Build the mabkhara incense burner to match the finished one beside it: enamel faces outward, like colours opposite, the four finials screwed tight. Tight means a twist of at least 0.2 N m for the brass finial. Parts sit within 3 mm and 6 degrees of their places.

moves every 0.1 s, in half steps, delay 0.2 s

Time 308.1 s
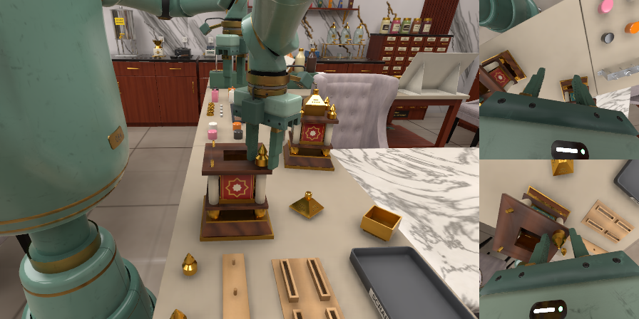C526 R512556359499600501580501441039e503477291 L497536442500600499552501585054e441483488

R498500499501456498500
R500498500500482500500
R500498500
hold
hold
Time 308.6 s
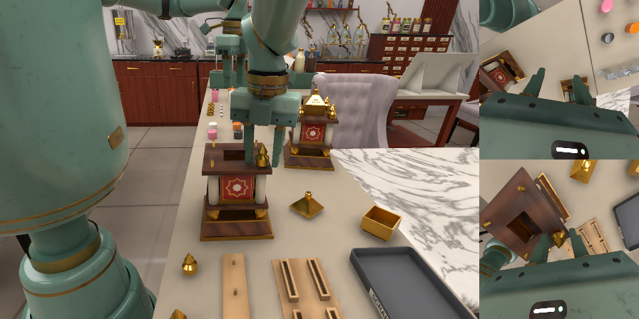C526 R512556359500600501595501469039e503475291 L497536442500600499552501585054e441483488

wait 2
R498500499500500500497
hold
R500500500500500500497
hold
R500498500500500500497
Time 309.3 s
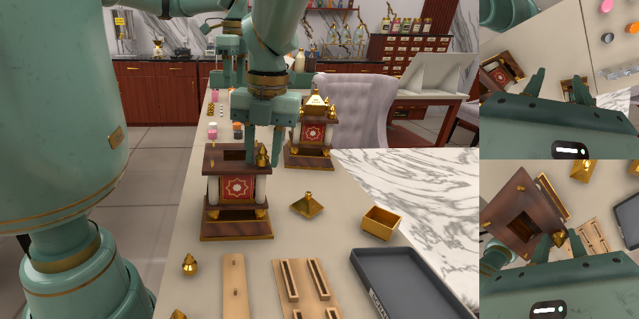C526 R512556359499600501595501469033e503475291 L497536442500600499552501585054e441483488

R498498499
R498500499500500500497
hold
R500500500500500500497
R500498500
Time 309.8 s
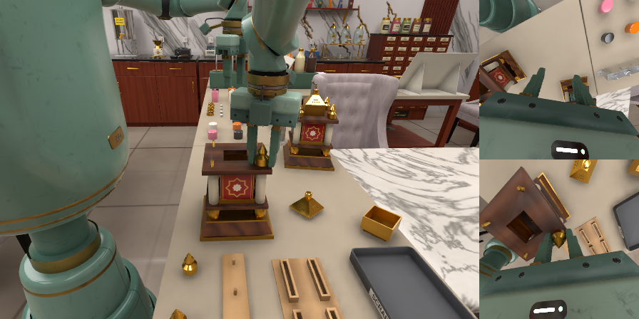C526 R512556359499600501595501469027e503475291 L497536442500600499552501585054e441483488

R500498500500500500497
hold
R500498500500500500497
R500498500500500500497
R500498500500500500497
R500498500500500500497
R500498500500500500497
R500498500500500500497
R500498500500500500497
R500498500500500500497
R500498500500500500497
R500498500500500500497
R500498500500500500497
R498498499500500500497
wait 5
R500498500500508500497
R498498499500536500497
R498498499500564500500
R498498499500576500500
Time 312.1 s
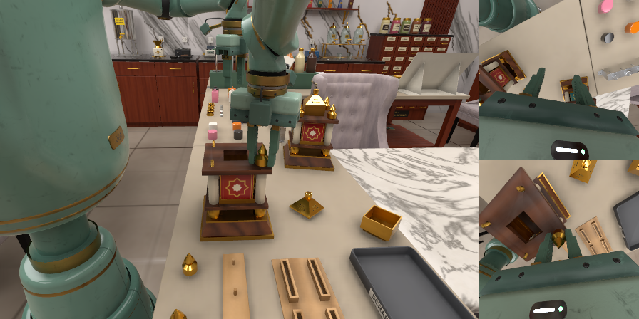C526 R512556359499600501593501462025e503476291 L497536442500600499552501585054e441483488

R498498499500578500500
R500498500500578500500
R500498500500578500500
R500498500501576503500
R500498500501576503500
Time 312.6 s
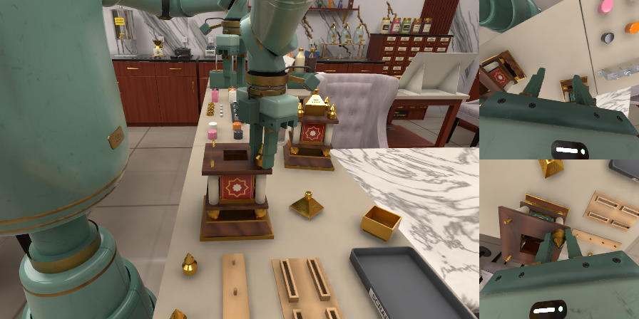C526 R512556359500600501544501410025e503480290 L497536442500600499552501585054e441483488

R500498500500576500500
R500498500500576500500
R500498500500576500500
R500498500500578500500
R500498500500578500500
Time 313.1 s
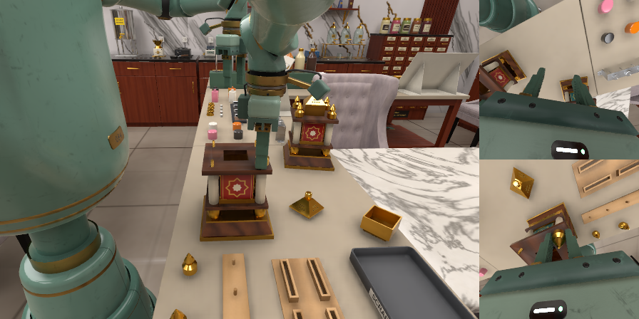C526 R512556359500600501472501404025e502485289 L497536442500600499552501585054e441483488

R500498500500576500500
R500498500502576501500
R500498500502578501500
R498498499499578502500
R498498499499576502500
